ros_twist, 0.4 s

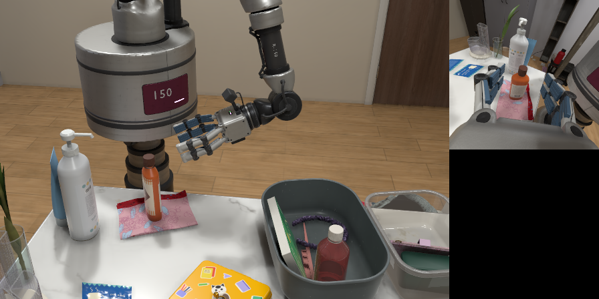R 381 -91 210, -44 -84 -32, -88 47 -1, 86. Camera 1262 -633 788, -69 52 -50, 60 80 0

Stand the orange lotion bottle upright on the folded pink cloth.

finished: true
